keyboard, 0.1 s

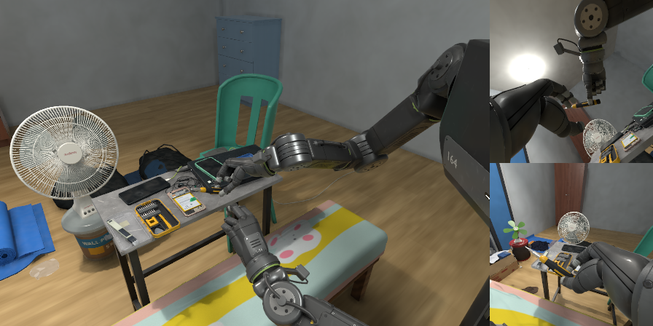R -59 421 596, -57 77 -27, -58 -14 80, 3, tips 15 29 104, 15 50 105, 5 38 52, -9 36 47, -18 35 43. L -23 435 494, -49 36 79, 15 93 -33, 35, tips 13 -16 104, 20 -63 105, 5 -62 105, -8 -34 56, -18 -33 50. Camera 602, 0 50 87, 100 0 0

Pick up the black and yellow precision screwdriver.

R> x3 L> a2 r4 w6 k1 q1 j4
